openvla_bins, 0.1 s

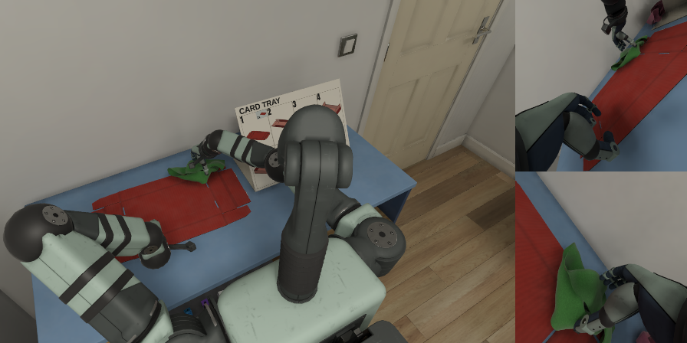R -207 -24 1240, -4 67 74, -56 -63 53, 75, tips 13 -5 104, 18 83 105, 3 83 105, -10 84 102. L -282 196 976, -11 52 85, 41 80 -43, 20, tips 14 -17 90, 14 -61 91, 5 -37 63, -8 -33 55. Base. Camera 911, 0 -71 -71

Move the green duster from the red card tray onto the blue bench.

128 133 133 128 128 128 238 128 128 128 128 128 128 128 128 128 128 128 128 128 128 128 128 128 128 63 128 128 128 128 128 128 128 128 128 128 128 128 128 128 128
